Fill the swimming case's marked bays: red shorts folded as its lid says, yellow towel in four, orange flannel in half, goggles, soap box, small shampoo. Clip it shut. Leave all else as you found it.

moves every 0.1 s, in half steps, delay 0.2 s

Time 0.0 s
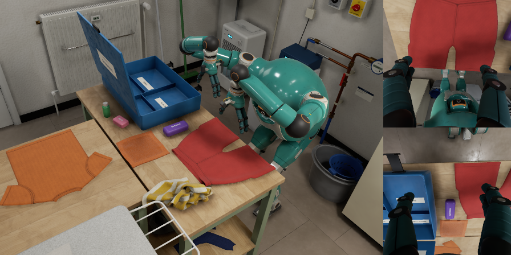C540 R532732608500600500559500419126t500425646i512574647m488574647e506709669 L556729540500600500441500581126t500575645i512426647m488426647e612704504

hold
R494496501497506507500
R484492503493512518500e509474519
R478488504492516526500e513462528
R477488506491520528500e515462528
R476492504491520526500e515468526
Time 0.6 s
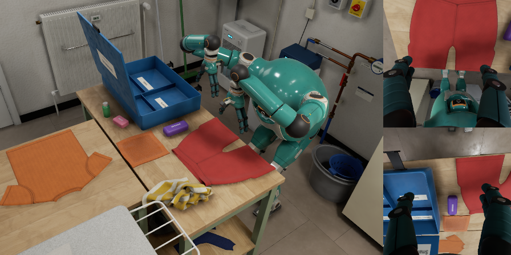C540 R529731609489599497552503415126t500425646i512574647m488574647e508704672 L556729540500600500441500581126t500575645i512426647m488426647e612704504

R476492504491520526500e514470522
R478492502491518526500e513472518
R478492502491518528500e515472514
R478492502491520528500e512474512
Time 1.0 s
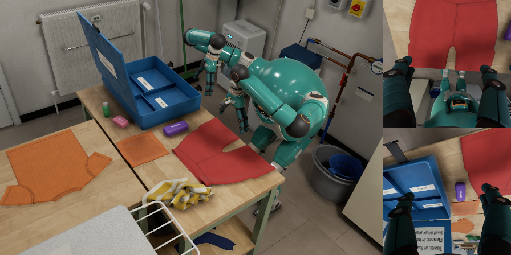C540 R523729609466594493537506407126t500425646i512574647m488574647e511698677 L556729540500600500441500581126t500575645i512426647m488426647e612704504

R478490502491520526500e513474506
R478490502491518526500e509482503
R476492502491518528500e506488497
R476492502491520528500e505488493
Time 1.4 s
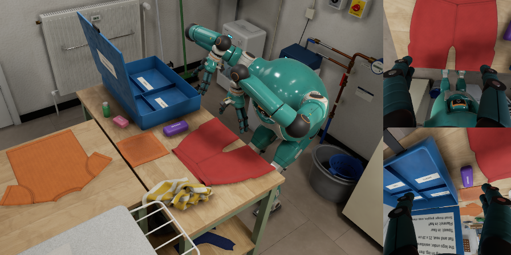C540 R517727610447585493522505403126t500425646i512574647m488574647e513693678 L556729540500600500441500581126t500575645i512426647m488426647e612704504

R476492502491520526500e507484493
R476490502491518526500e507484493
R476490502491518528500
R482494501494514521500
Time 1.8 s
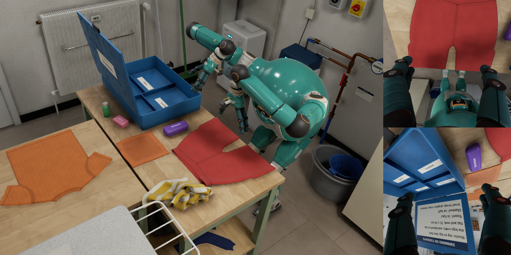C540 R512725610433574496509502400126t500425646i512574647m488574647e514690677 L556729540500600500441500581126t500575645i512426647m488426647e612704504

hold
R498498500
hold
R500500500
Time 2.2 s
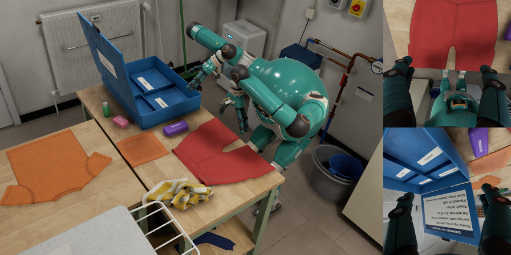C540 R510724611426567498502500400126t500425646i512574647m488574647e514689675 L556729540500600500441500581126t500575645i512426647m488426647e612704504

B501499504
B504495515
B509491531
B513487546
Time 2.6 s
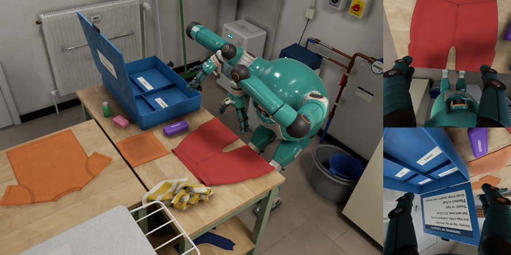C540 R510723609426567497504500400126t500425646i512574647m488574647e513689673 L557729539500600500440500580126t500575645i512426647m488426647e613704504

B517483557
B519481566
B521480571
B521479573
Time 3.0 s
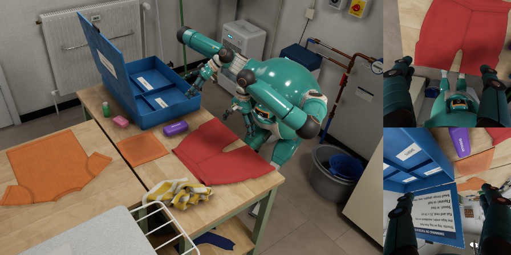C540 R505724589427567485520500402126t500425646i512574647m488574647e498689653 L564729528500600500427500569126t500575645i512426647m488426647e625704502

B521480571
B519482565
B516484555
B513487544
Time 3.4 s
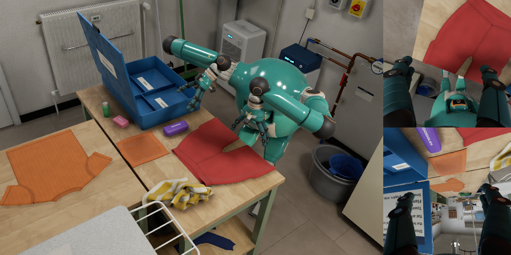C540 R504724563432567470540500408126t500425646i512574647m488574647e484689625 L574729515500600500415500552126t500575645i512426647m488426647e640704503

B509491530
B504496515
hold
hold
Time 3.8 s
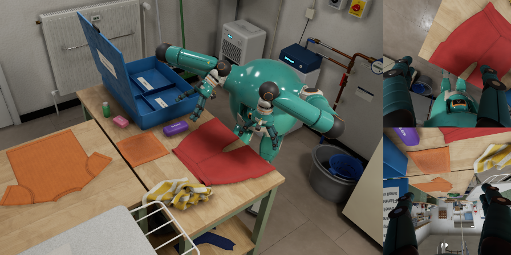C540 R506724551435567464549500413126t500425646i512574647m488574647e480689610 L580729510500600500410500544126t500575645i512426647m488426647e647704505

hold
hold
hold
hold
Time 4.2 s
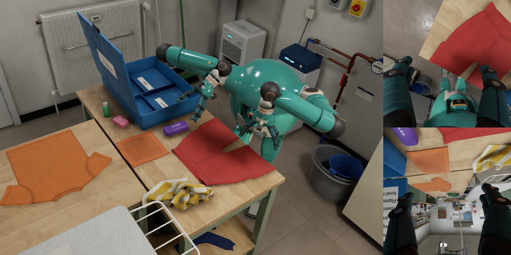C540 R506724551435567464549500413126t500425646i512574647m488574647e480689611 L580729510500600500410500544126t500575645i512426647m488426647e647704505

R498510498505498493500t500501500i500499500m500499500 L491508528500504500500t500498500i500502500m500502500e497486505
R493522495508498486500t500504501i500497501m500497501 L482516556500510500500t500496501i500503501m500503501e496468511
R491528494509498484500t500516505i500488504m500488504 L472520570500512500500t500484505i500512504m500512504e490462514
R490528492509498484500t500506500i500494500m500494500 L470522569500510500500t500494500i500507500m500507500e482464515
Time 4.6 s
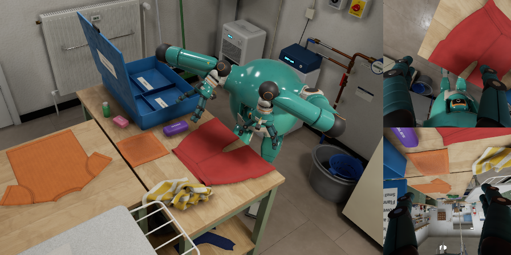C540 R506726551439571465550500413126t500427646i512572647m488572647e479691612 L579731516500600500412500547126t500573646i512428647m488428647e647701506

R492530491511498484500t500504500i500500499m500500499 L471524564500510500500t500496500i500501500m500501500e481464518
R494530491511498484500t500505501i500496501m500496501 L473526562502510502500t500493501i500505501m500505501e476474514
R494528491509496484500t500500498i500498498m500498498 L473528566502510502500t500499498i500502498m500502498e469488510
R494528491509496484500t500506498i500492499m500492499 L472530568500512500500t500494498i500507498m500507498
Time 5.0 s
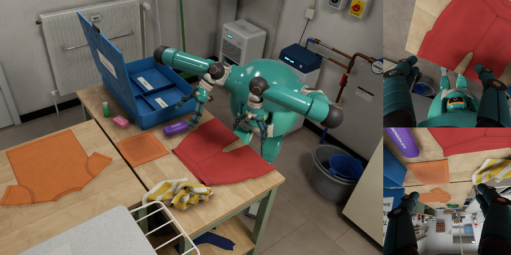C540 R504733549448580470551501414113t500436648i512567648m488567648e477694613 L572736530500600500415500553112t500563648i512434648m488434648e642694509

R493528493510498486500t500506497i500493498m500493498 L472528568500512500500t500495498i500506498m500506498
R493528493510498486500t500508499i500491499m500491499 L469524567500510502500t500499500i500501500m500501500
R495526493509498484500t500506499i500497499m500497499 L471522564500510502500t500487501i500510502m500510502
R495524493509498484500t500506500i500496500m500496500 L471522566502512500500t500498499i500507500m500507500
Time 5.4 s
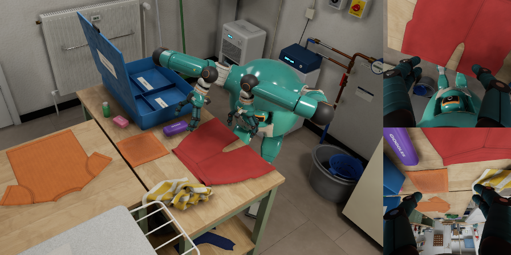C540 R503739547458588476553501415095t500444646i512556647m488556647e475697614 L566742545500600500420500560099t500558646i512442647m488442647e632694511

R495526493509496484500t500506500i500495500m500495500 L472522568502512500500t500493499i500509499m500509499
R494526491509496484500t500507500i500491500m500491500 L472522568500510500500t500502499i500499499m500499499
R495526493509498484500t500507500i500495500m500495500 L475522565500510500500t500487500i500508500m500508500
R492526491509498484500t500506500i500492500m500492500 L478524567500512500500t500499500i500506500m500506500
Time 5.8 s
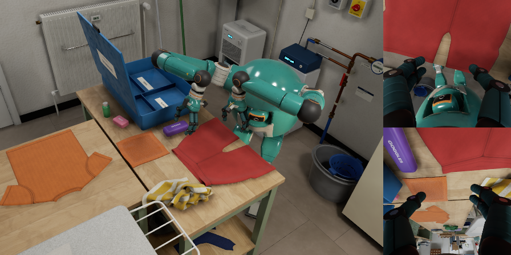C540 R502745546470593481555501416081t500451646i512550646m488550646e474700615 L560747559500600500425500567084t500551646i512450647m488450647e620694516

R493528493511498484500t500505500i500495500m500495500 L475526565500512502500t500492499i500510499m500510499
R495528493511496484500t500505500i500492500m500492500 L471526566500510502500t500497499i500504499m500504499e449500534
R495528493509496484500t500506500i500495500m500495500 L472524568502510500500t500484498i500512499m500512499e446500540
R493530493509498484500t500507500i500492500m500492500 L470522570502510500500t500499500i500505500m500505500
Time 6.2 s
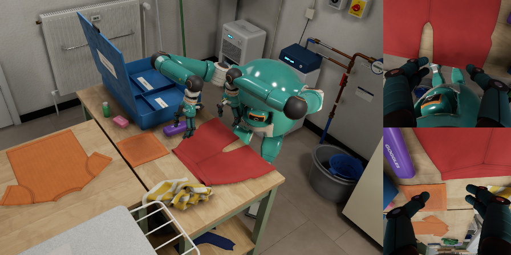C540 R501751544481598489556501417067t500458646i512542646m488542646e473703614 L555752574500600500431500573068t500544645i512458646m488458646e609695522

R491530494509498484500t500505500i500495500m500495500 L470524569500510500500t500496500i500505500m500505500
R491528494510498486500t500505500i500492500m500492500 L471526566500512502500t500496501i500505501m500505501
R492528491510498486500t500505500i500495500m500495500 L473526566500512502500t500495500
R497528492510498486500t500505500i500495500m500495500 L474526560500510500500t500495500i500505500m500505500
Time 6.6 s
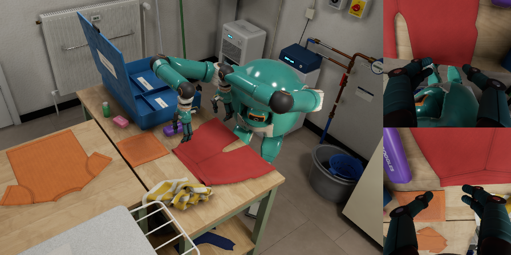C540 R500757543493600496558501418053t500465646i512535647m488535647e472706613 L548758588500600500437500578054t500536645i512466646m488466646e597696532

R497528496504498491500t500505500i500495500m500495500e499506496 L481526542t500495500i500505500m500505500
R498530500t500508498i500493499m500493499e498504502 L491528520t500496499i500503499m500503499
R500530502500500500500t500502500i500497500m500497500 L497530509t500488497i500510498m500510498
R500530502 L497532507t500497500i500503500m500503500
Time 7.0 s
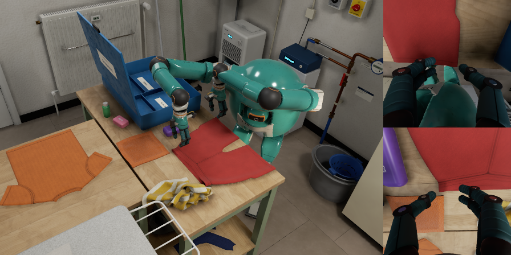C540 R499763542500600500559500419039t500472645i512528646m488528646e472708612 L544763598501600500441501581042t500530645i512471647m488471647e590699539

R498530500 L496530509t500492499i500507499m500507499
R498528500 L495528507t500505502i500496501m500496501
R500518498 L497516505
L500506502t500505501
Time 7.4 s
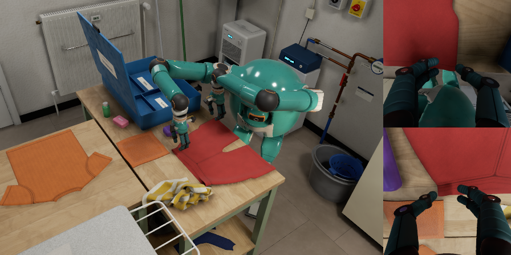C540 R499770543500600500559500419038t500472646i512527647m488527647e471711612 L544770599500600500441501581030t500524644i512477646m488477646e588702540

Lt500502500
hold
R500500500
R500506500 L502508498
R502514498500500498500 L501518496
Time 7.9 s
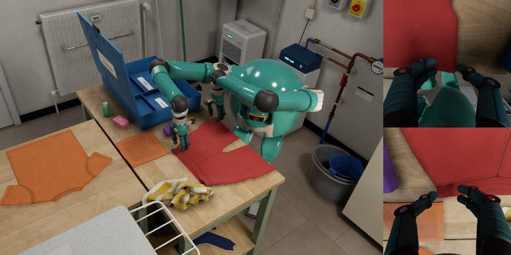C540 R499770542500600500559500419039t500472646i512527647m488527647e471711612 L544771599500600500441500581040t500529645i512472647m488472647e588703540

R501518496 L503520495
R501516494 L506518497
R502510498500498500500 L506510497
hold
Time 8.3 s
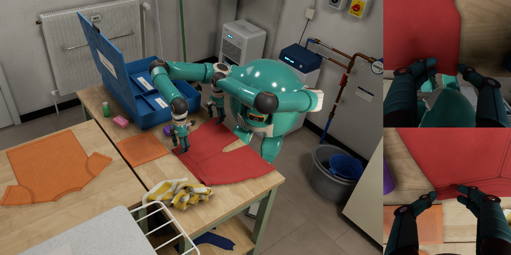C540 R499774541501600500559500419039t500472646i512527647m488527647e471712611 L544774599500600500441500581040t500529645i512472647m488472647e588705539

R500500500
hold
L500502500
R500502500 L500504500
R500506500 L500506500
R500508500 L500506500
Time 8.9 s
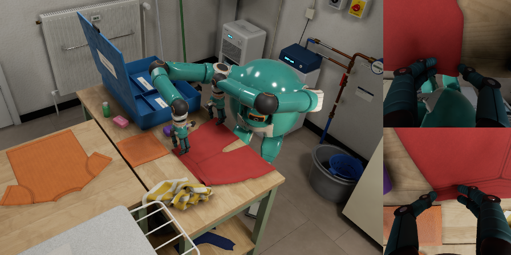C540 R500774541500600500559500420039t500472646i512527647m488527647e471712611 L545775598500600500441500581040t500529645i512472647m488472647e588705539

R500508500 L500506500
R500506500 L500506500
R500506500 L500506500
R500506500 L500506500
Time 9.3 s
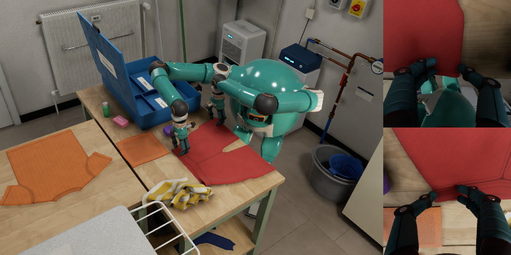C540 R500776541500600500559500420039t500472646i512527647m488527647e471713611 L545776598500600500441500581040t500529645i512472647m488472647e588706539

R500508500 L500506500
R500508500 L500506500
R500508500i500501500m500501500
hold
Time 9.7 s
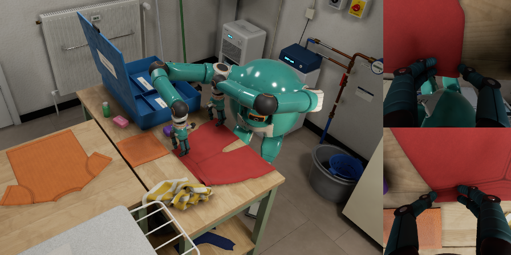C540 R500777541500600499559499420038t500472646i512527646m488527646e471713610 L545777598500600500441501581040t500529645i512472646m488472646e587706539

hold
Rt500499500
Ri500502501m500502501 L500506500502502502500
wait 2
Lt500498500i500502501m500502501
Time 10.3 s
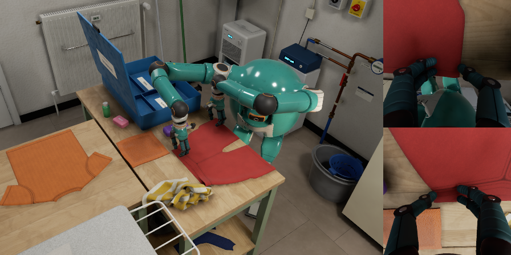C540 R500777541501600499559499420039t500471646i512527646m488527646e471714611 L545777598500600500441500581040t500529645i512472646m488472646e588706539

Rt500507498i500496499m500496499 Lt500493498i500505499m500505499
Rt500514496i500490498m500490498 Lt500485496i500511498m500511498
Rt500518494i500487497m500487497 L498504500t500482494i500515496m500514496
R498506502t500517494i500486496m500486496 Lt500484495i500514497m500514497
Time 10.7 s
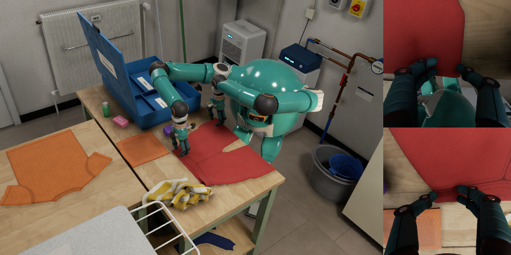C540 R500777541501600499560499420029t500477644i512524645m488524645e471714611 L545777598500600500441500581028t500522644i512476645m488477645e588706539

R498506502t500512496i500489497m500489497 L500504502t500492498m500509498
Rt500503501i500495500m500495500 Lt500499502i500503501m500503501
R500504500t500498503i500499502m500500502 L500504500t500503503i500499502m500499502
R498506500t500497503i500501502m500501502 Lt500505503m500498502
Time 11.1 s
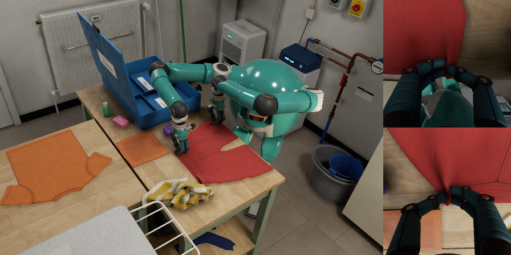C540 R500778541501600500559499420004t500491640i512512643m488512643e471714610 L545778599500600500442500581002t500508640i512489643m488489643e588706538

Rt500497502i500502502m500502502 Lt500504503i500498502m500498502
L500506498
Rt500496502i500503502m500504502 Lt500504502i500496502m500496502
Rt500493502i500506502m500506502 Lt500507502i500493502m500493502
Rt500491502i500508502m500508502 Lt500509502i500491502m500491502
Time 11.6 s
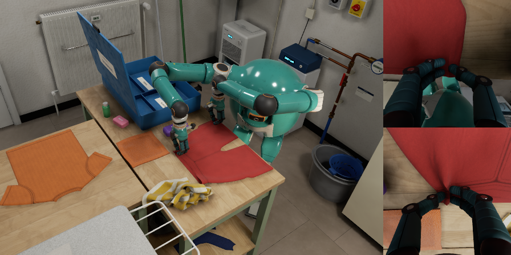C540 R500777541500600499559499420008t500487643i512513644m488512644e471714611 L545777599499600500442499581007t500513643i512488645m488488645e588706538

R500506500t500492502i500508502m500508502 L500506498t500509502i500491502m500491502
Rt500493502i500508502m500508502 L500506498t500508502i500491502m500491502
Rt500494502i500507503m500507503 Lt500508502i500492502m500492502
Rt500494502i500507503m500507503 L500506498i500492502m500492502
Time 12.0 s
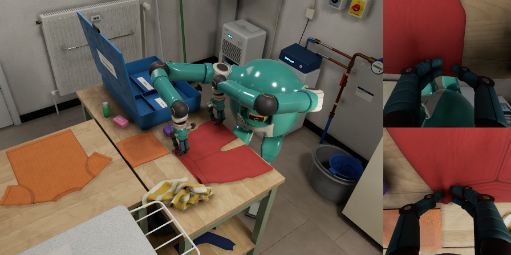C540 R500777541500600500559499420019t500481644i512517645m488517645e471714610 L545777599499600501442499581018t500518644i512484645m488484645e588706538

Rt500499501i500502502m500501502 Lt500504501i500495502m500495502
R498508500t500507498i500496499m500497499 L500506498t500495499i500502500m500502500
Rt500515495i500490497m500490497 Lt500487496i500508498m500508498
R498506500t500519492i500487495m500487495 Lt500481493i500513496m500513496
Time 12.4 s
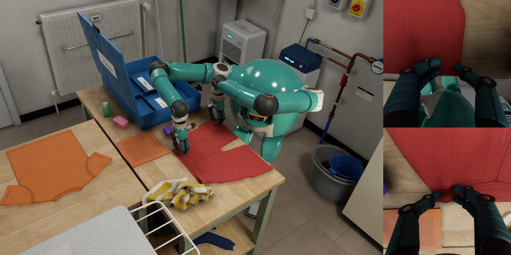C540 R500777541500600499559499420021t500480645i512518646m488519646e471714611 L545777599499600501442499581021t500520645i512483646m488482645e588706538

Rt500516493i500487496m500487496 Lt500482492i500514495m500514495
R500504500t500511495i500490497m500490497 Lt500487494i500511496m500511496
R500504500t500509497i500492498m500493498 L500502500t500494498i500506499m500505499
R500506500t500507498i500494499m500495499 L500504500t500498500i500503500m500502500
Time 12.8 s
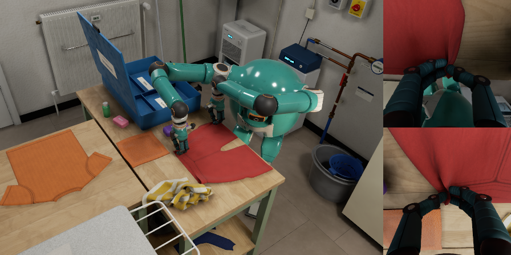C540 R500777541500600500559500420001t500491642i512510644m488510644e471714610 L545778598500600500441500581000t500506641i512492643m488492643e588707538

Rt500505499i500496500m500497500 Lt500501501i500501501m500500501
Rt500502500i500498500m500498500 L500506500t500502502i500499501m500499501
Rt500503499i500497499 Li500500501
Rt500506498i500495499m500496499 L500506500t500500501i500501501m500500501
Rt500509496i500493498m500494498 Lt500497499i500503500m500502500
Rt500517492i500487495m500487495 Lt500490495i500508497m500508497
Rt500523487i500482491m500482492 L500506500t500483491i500513494m500513494
Rt500525485i500480490m500481491 L500504500t500478486i500518491m500518491
R500506500m500480490 Lt500477486i500519491m500518491
Ri500479490 L500506500m500518491
hold
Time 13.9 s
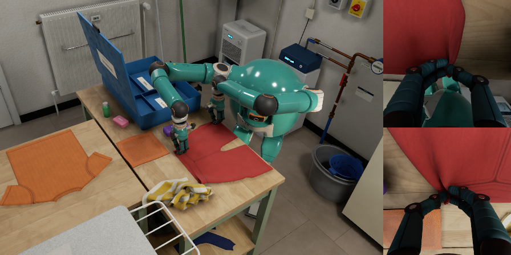C540 R500777541500600500559500420000t500492643i512509644m488510644e471714610 L545778598499600500441499581000t500505642i512493644m488494643e588706538

hold
Rt500525484 Lt500477485m500518491
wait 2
R500490500505500503500 L504474497504498501500
R500474498508502509500 L508444490507498505500
R504462489508502511500 L513428479509500506500
R511460484508500511500 L517430472511500506500i500519490m500518491
R513464481508500511500 L522436465511500506500
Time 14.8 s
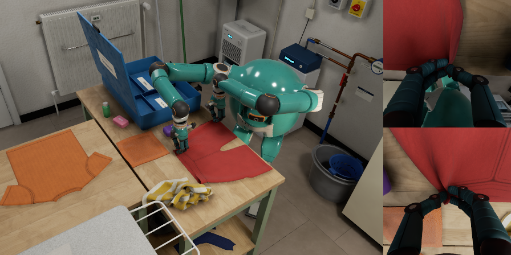C540 R499774541497600503559505419000t500492643i512509645m488509644e473712607 L546770597497600504441495581000t500505642i512494644m488494643e592703534

R516466479508500511500 L525440459512500508500
R518468474508500509500 L532444453512500508500
R519470470508500509500 L537446448511500506500
R520474466508500511500 L543454443509500506500
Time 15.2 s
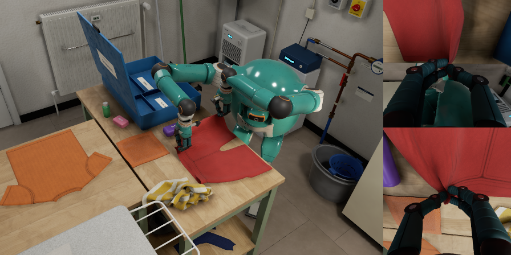C540 R503766537489599509558514420000t500492643i512508644m488509644e477709598 L550756590491599512442485580000t500505642i512494644m488494644e605700523

R524478463508500511500 L546462439509500506500e586502448
R526482463506500511500e541482448 L551468436512500508500
R528484462506502511500e546476451 L553470433512500508500
R528488462508502511500e552476450 L554478427511500506500
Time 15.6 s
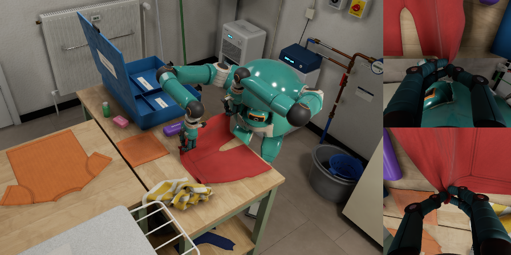C540 R507760530482597515557522421000t500492643i512508644m488509644e485706586 L560747577486597520442476578000t500505642i512494644m488494644e623701512

R529490460508500509500e556476451 L553486421509500506500
R529494460508500509500e562472452 L554496419509500506500
R530498462506500511500e563480454 L553502423511500506500
R528504462506500511500e563488456 L553510423511500506500
